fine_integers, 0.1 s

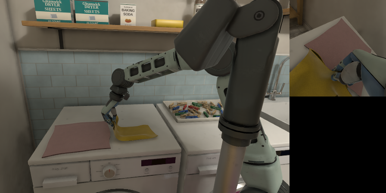R 672 397 909, 3 -26 -96, -12 96 -26, 0, tips 12 36 104, 18 43 106, 2 41 107, -10 38 103, -23 40 92. Camera -96 398 1294, 93 -18 -31, -18 -98 3
67232,39742,90879,-1875,30958,-4142,0,1243,3570,10441,1838,4278,10574,236,4117,10663,-1047,3843,10261,-2326,3974,9209

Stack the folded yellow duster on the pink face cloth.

67212,40102,92845,-1799,30949,-4203,14,2090,7888,7176,1431,1498,8949,538,2532,9694,-1045,3919,10255,-2339,4014,9205
